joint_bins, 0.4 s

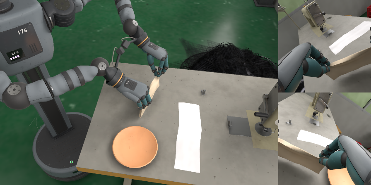R joints 75 -19 -90 69 -148 59 -104, 433 293 110, 11 27 -96, 86 45 22, 0, tips 15 38 125, 22 51 126, 4 52 125, -12 47 122, -27 49 109. L joints 61 114 -88 129 24 -35 94, 354 429 110, 28 -4 -96, -82 -52 -22, 0, tips 14 -36 126, 22 -50 125, 4 -51 126, -12 -47 122, -27 -49 109. Torso joints 664. Camera 828 -33 782, -51 38 -77, 60 80 1

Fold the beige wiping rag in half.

116 142 115 160 114 139 147 0 128 128 128 128 128 128 128 128 128 128 128 128 128 128 128 141 134 84 142 79 127 159 0 128 128 128 128 128 128 128 128 128 128 128 128 128 128 128 128
